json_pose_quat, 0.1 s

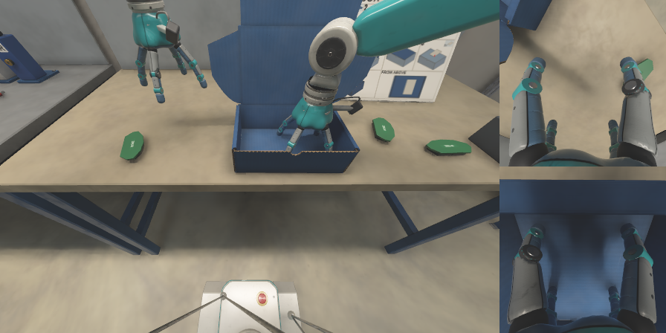R 473 -136 812, 0 0 -100, -71 71 0, 126, tips 0 -73 123, 73 0 123, 0 73 123, -73 0 123. L 560 183 933, -1 -1 -100, -100 7 1, 126, tips 0 73 123, 73 0 123, 0 -73 123, -73 0 123. Base. Head 0 50. Camera 152 1 1109, 64 0 -77, 0 -100 0
{"right": {"position": [0.473, -0.136, 0.812], "rotation": [0.001, -0.383, 0.924, -0.001], "gripper": 0.126, "thumb": [0.000, -0.073, 0.123], "index": [0.073, 0.000, 0.123], "middle": [0.000, 0.073, 0.123], "ring": [-0.073, 0.000, 0.123]}, "left": {"position": [0.560, 0.183, 0.933], "rotation": [0.004, 0.680, -0.733, 0.000], "gripper": 0.126, "thumb": [0.000, 0.073, 0.123], "index": [0.073, 0.000, 0.123], "middle": [0.000, -0.073, 0.123], "ring": [-0.073, 0.000, 0.123]}, "base": [0.000, 0.000, 0.000], "head": [0.000, 0.874]}

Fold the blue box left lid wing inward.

{"right": {"position": [0.472, -0.138, 0.803], "rotation": [0.001, -0.383, 0.924, 0.002], "gripper": 0.118, "thumb": [0.000, -0.071, 0.123], "index": [0.066, 0.000, 0.125], "middle": [0.000, 0.069, 0.124], "ring": [-0.071, 0.000, 0.123]}, "left": {"position": [0.584, 0.167, 0.941], "rotation": [-0.002, 0.706, -0.709, 0.000], "thumb": [0.000, 0.074, 0.123], "index": [0.072, 0.000, 0.123], "middle": [0.000, -0.073, 0.122]}}
